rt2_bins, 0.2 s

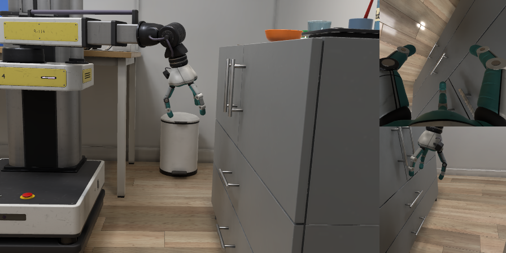R 244 603 585, -15 27 -95, -4 96 28, 115, tips 0 -66 147, 57 33 147, -57 33 147. Camera 1516 519 765, -98 7 -19, 6 100 4

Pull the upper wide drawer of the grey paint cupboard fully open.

0 166 127 145 170 133 128 75 128 131 128 124 126 128 132 126 128
